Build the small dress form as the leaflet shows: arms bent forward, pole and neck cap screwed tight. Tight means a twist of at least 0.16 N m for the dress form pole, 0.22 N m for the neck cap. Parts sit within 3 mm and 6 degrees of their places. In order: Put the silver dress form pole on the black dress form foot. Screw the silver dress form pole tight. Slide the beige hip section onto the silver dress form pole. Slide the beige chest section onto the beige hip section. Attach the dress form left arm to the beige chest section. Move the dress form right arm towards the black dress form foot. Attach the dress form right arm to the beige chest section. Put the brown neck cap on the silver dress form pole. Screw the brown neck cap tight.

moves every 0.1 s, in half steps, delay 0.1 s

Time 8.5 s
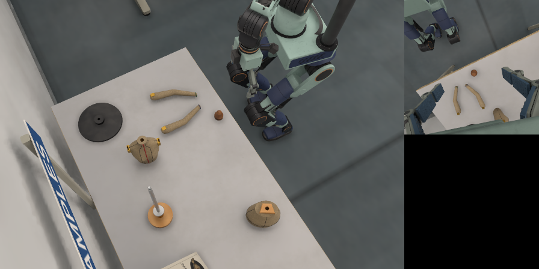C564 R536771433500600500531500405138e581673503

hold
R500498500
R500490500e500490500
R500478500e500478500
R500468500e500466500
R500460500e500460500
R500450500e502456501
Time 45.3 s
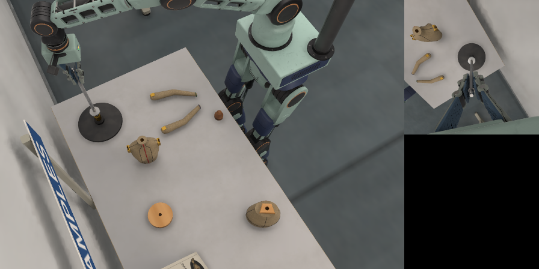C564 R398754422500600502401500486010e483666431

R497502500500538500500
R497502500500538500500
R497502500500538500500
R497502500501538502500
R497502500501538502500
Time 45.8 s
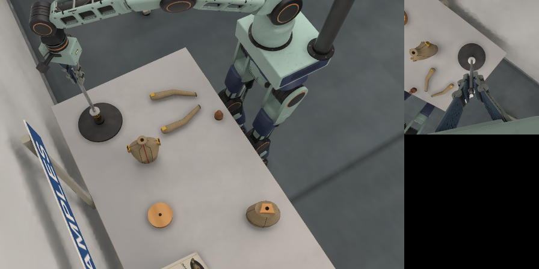C564 R398754422501600502403501522010e483668430

R497502500500538500500
R497502500500538500500
R497502500500538500500
R497502500500538500500
R497502500500538500500
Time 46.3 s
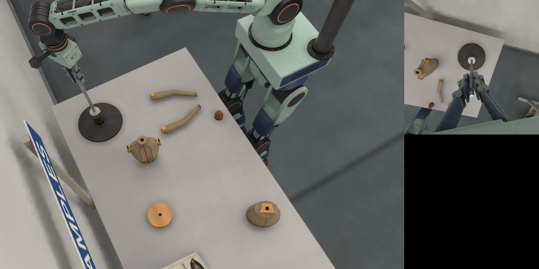C564 R398754422502600502417501555010e483669429

R497502500500538500500
R497502500500540500500
R497502500501538502500
R497502500501524502500
hold
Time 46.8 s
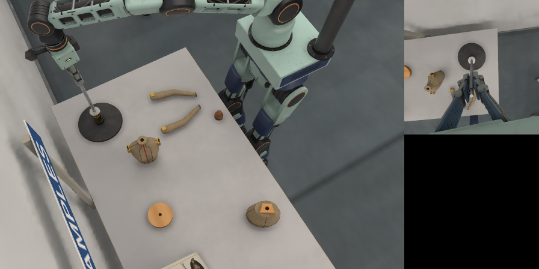C564 R398754422502600501442501581010e482670428

hold
R500500500500500500500
hold
hold
hold
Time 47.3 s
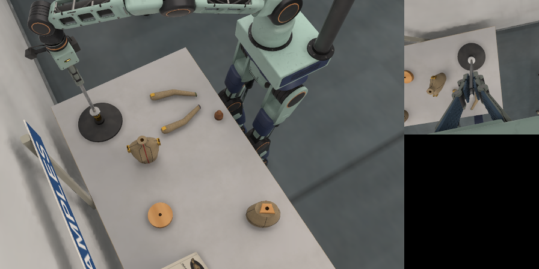C564 R398754422502600501445500584010e483670427

R500498500
hold
hold
hold
hold
R500500500500500500516
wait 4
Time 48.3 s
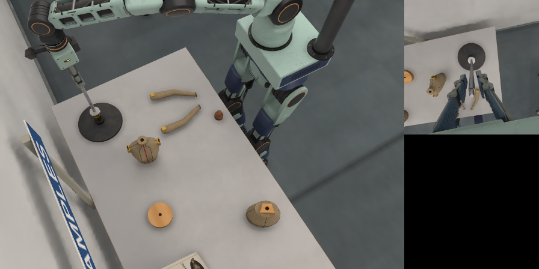C564 R398754422502600501445500584026e483670427

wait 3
R500502500500484503500
R501502502498464504500
R501500502497436503500
R498500501498410501500
R497500500500398500500
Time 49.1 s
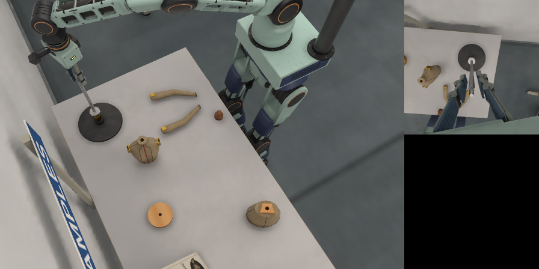C564 R398754422500600500419500559026e484667428

R500500500500394500500
R501500502500392500500
R500502500500392500500
R499500498500394500500
R499500498500392500500
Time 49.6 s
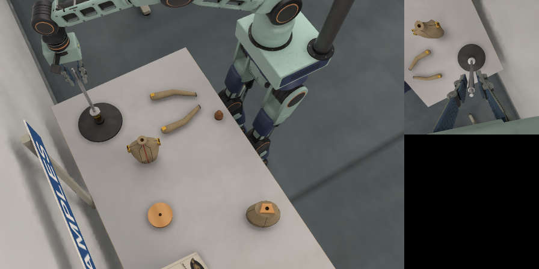C564 R398754422500600500407500464026e483666433

R500500500500392500500
R500500500500392500500
R501500502500394500500
R502500499499394498500
R500500500500394500500
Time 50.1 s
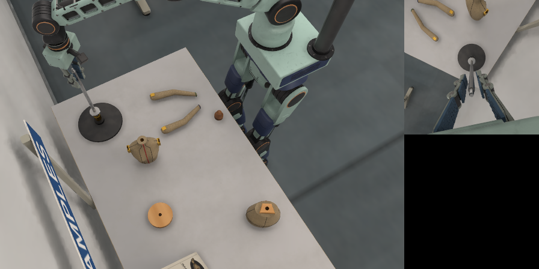C564 R398754422500600500479500402026e482664438

R500500500500392500500
R501500502500396500500
R500500500500394500500
R498500501500392500500
R500498500500394500500
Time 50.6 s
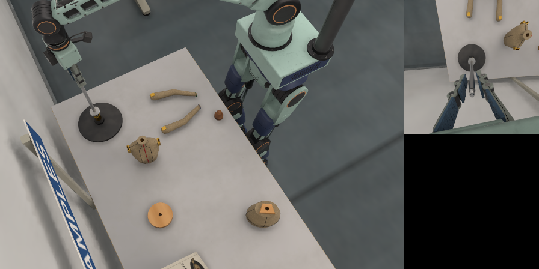C564 R398754422500600500572500430026e481664443

R498498501500394500500
R500500500500402500500
R500502500500438500500
R500502500500478500500
hold
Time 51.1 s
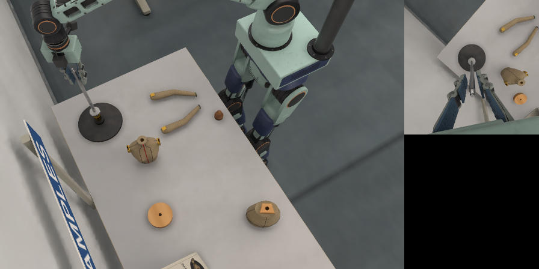C564 R398754422500600500600500500026e480664447

hold
R502500499500500500494
R503500497
hold
hold
hold
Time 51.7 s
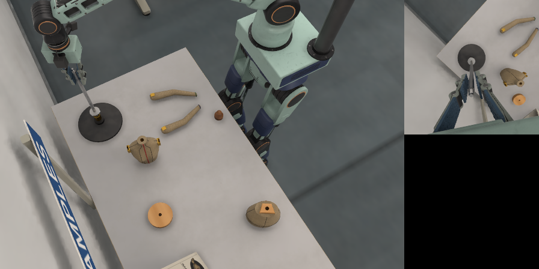C564 R398754422500600500600500501020e480664447

hold
hold
R500500500500500500480
hold
hold
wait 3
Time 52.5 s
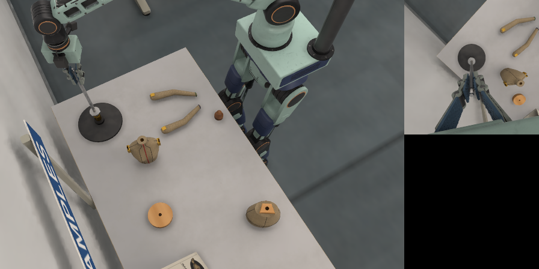C564 R398754422500600500600500501010e480664447

hold
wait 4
R500498500500508500500
R500498500500520500500
R502500499500528500500
R502500499500530500500
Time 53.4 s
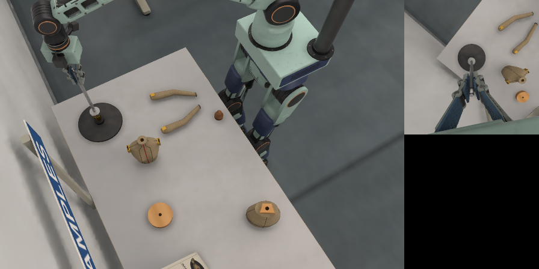C564 R398754422500600500600500491010e480664447

R500500500500532500500
R500500500500532500500
R502500499500530500500
R502500499500530500500
R500500500500532500500
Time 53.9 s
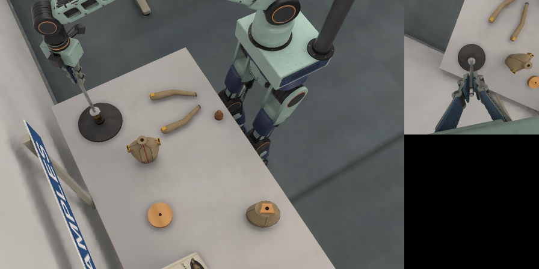C564 R398754422500600500593500463010e480664445

R500500500500530500500
R500500500500530500500
R500500500500532500500
R502500499500530500500
R502500499500530500500
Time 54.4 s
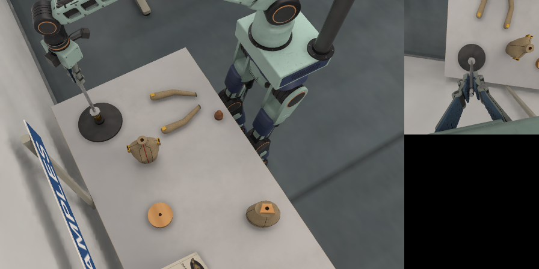C564 R398754422500600500578500438010e481664444

R500500500500530500500
R500500500500532500500
R500500500500530500500
R500500500500530500500
R502500499500524500500
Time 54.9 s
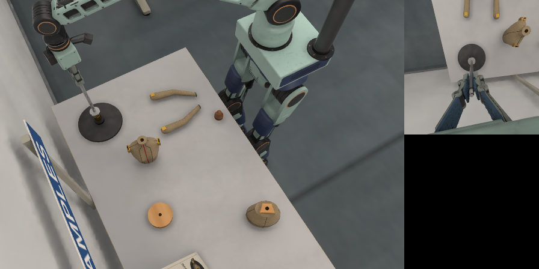C564 R398754422500600500558500418010e481664442

hold
hold
hold
R500500500500518500500
R500500500500550500500
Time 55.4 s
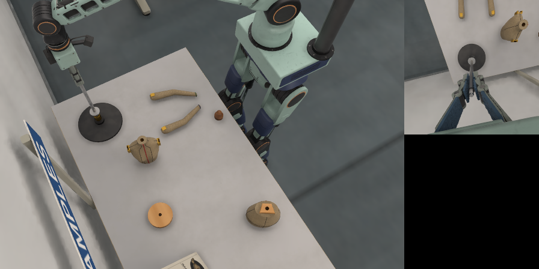C564 R398754422499600500549500413010e481663442

R500500500500570500500
R500500500500576500500
R502500499500578500500
R502500499500580500500
R500500500500578500500
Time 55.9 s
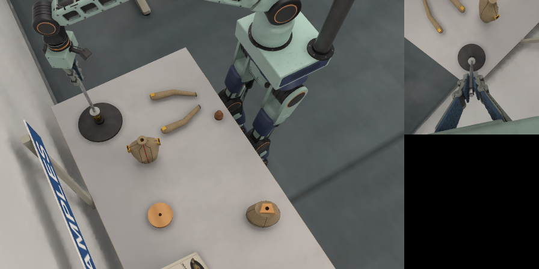C564 R398754422499600500485500401010e482664438

R500500500500578500500
R500500500500578500500
R500500500500580500500
R500500500500578500500
R500500500500578500500
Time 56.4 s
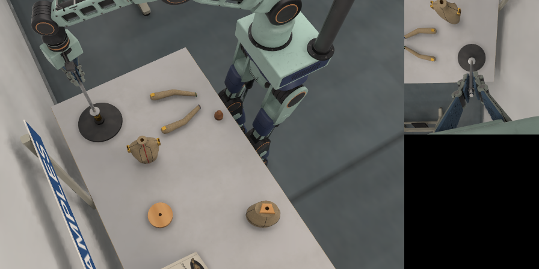C564 R398754422500600500423500437010e482665435

R502500499500578500500
R500500500500578500500
R500500500500578500500
R500500500501580502500
R500500500501578502500
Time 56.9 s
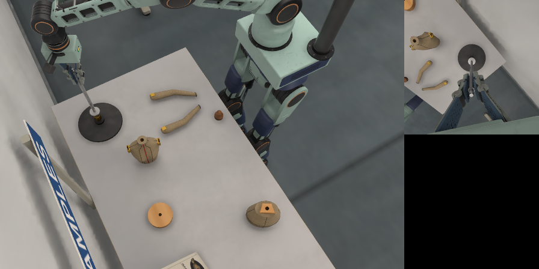C564 R398754422500600500400500505010e483666432

R500500500500578500500
R500500500500578500500
R500500500500580500500
R502500499500578500500
R502500499500578500500
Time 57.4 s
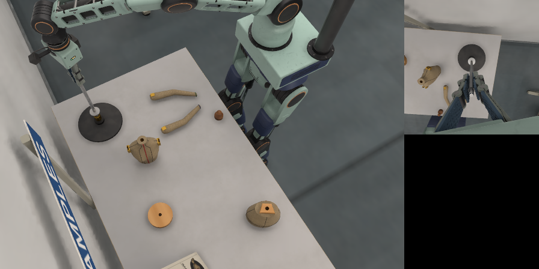C564 R398755422500600500430500571010e484667429

R500500500500574500500
R500500500500546500500
hold
R500500500500502500500
hold
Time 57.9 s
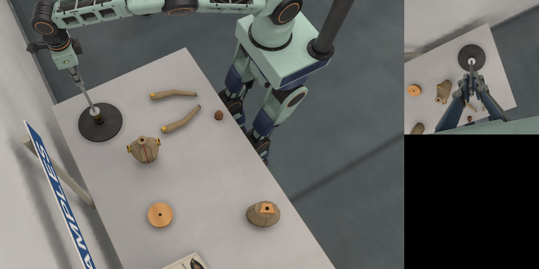C564 R398755422500600500465500594010e484668426

R500500500500500500514
R500500500500500500508
hold
hold
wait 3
R500500500500472500500
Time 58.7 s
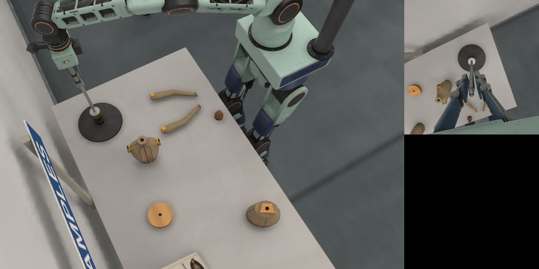C564 R398755422500600500465500594018e484668426

R500500500500426500500
R500500500500392500500
R500500500500382500500
R500500500500380500500
R499500498500380500500
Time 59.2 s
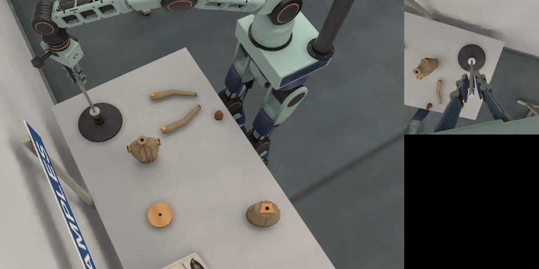C564 R398755422500600500408500539018e484666429

R498500501500382500500
R498498501500378500500
R500498500500380500500
R500500500500382500500
R502502499500380500500
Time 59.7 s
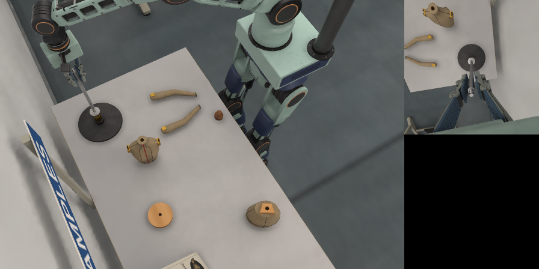C564 R398754422500600500425500434018e483665435

R500500500500380500500
R500500500502380499500
R500500503502382499500
R500500500500406500500
R500500500500454500500
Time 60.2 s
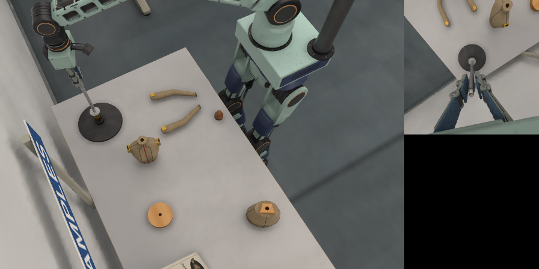C564 R398755422500600501524501403018e481664440

hold
hold
R500500500
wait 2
R500500500500500500482
hold
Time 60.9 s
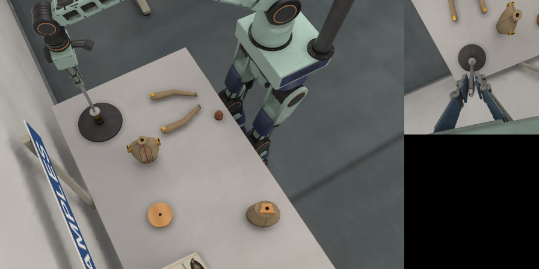C564 R398755422500600501535501406018e481664441

hold
hold
hold
hold
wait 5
R500500500500518500500
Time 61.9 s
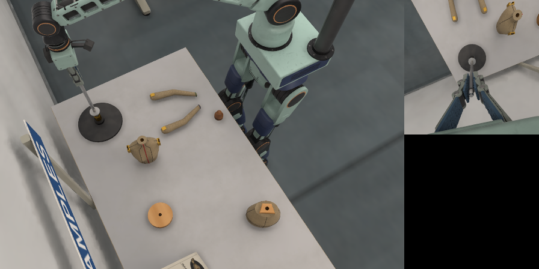C564 R398755422500600501535501406010e481664441

R500500500500550500500
R500500500500572500500
R500500500500578500500
R500500500498578501500
R500500500498580501500
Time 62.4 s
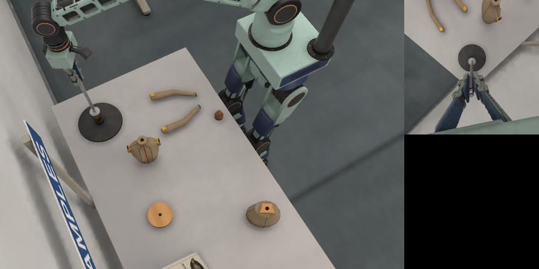C564 R398755422500600501490501401010e481665439

R500500500500580500500
R500500500500580500500
R500500500500580500500
R500500500500580500500
R500500500500580500500
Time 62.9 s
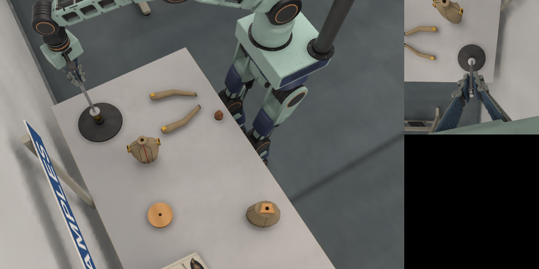C564 R398755422500600500425500434010e482665435

R500500500500580500500
R500500500500580500500
R500500500500580500500
R500500500500580500500
R500500500502580499500
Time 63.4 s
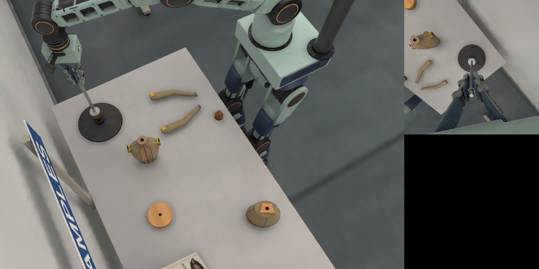C564 R398755422500600499400500504010e483666432

R500500500502580499500
R500500500500580500500
R501500502501578502500
R500500500500580500500
R500500500500580500500
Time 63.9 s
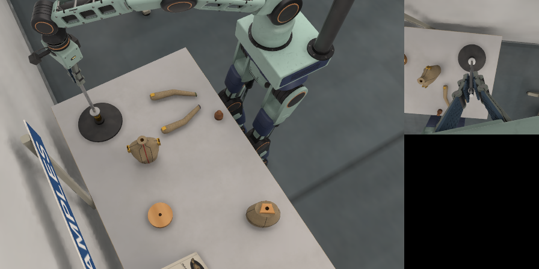C564 R398755422500600500429500570010e484667429

R500500500500562500500
R500500500500530500500
hold
hold
R500500500500500500514
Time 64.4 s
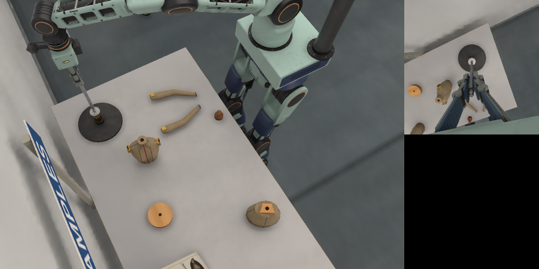C564 R398755422500600499465500594010e484668427

R500500500500500500508
hold
hold
hold
hold
R500500500500474500500
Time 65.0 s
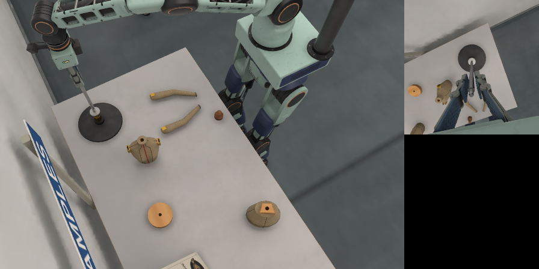C564 R398755422500600499465500594018e484668427

R500500500500426500500
R500500500500392500500
R500500500500380500500
R500500500500380500500
R498500501500382500500
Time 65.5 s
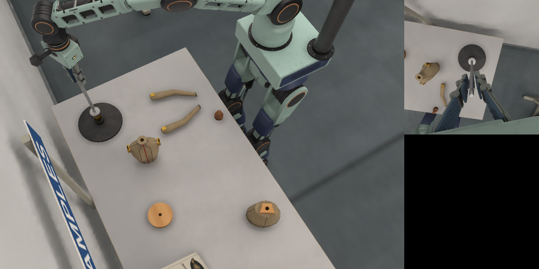C564 R398755422500600499413500549018e483666430

R498500501500382500500
R500500500500378500500
R500500500500380500500
R500500500500380500500
R501500502500380500500
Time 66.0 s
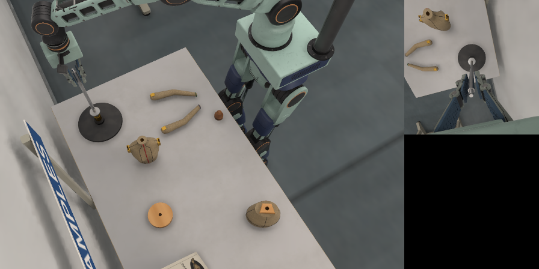C564 R398755422500600500418500443018e482665435

R503500500500380500500
R500500500502380499500
R500500500502380499500
R500500500500406500500
R500500500500456500500
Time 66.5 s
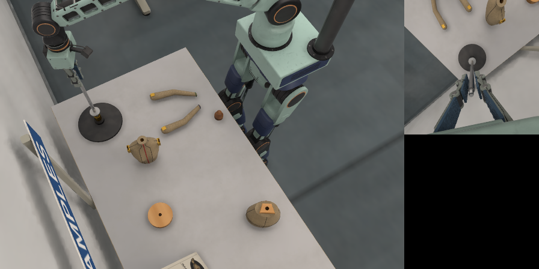C564 R398755422500600501516501401018e481664440

hold
hold
hold
hold
R500500500500500500482
hold
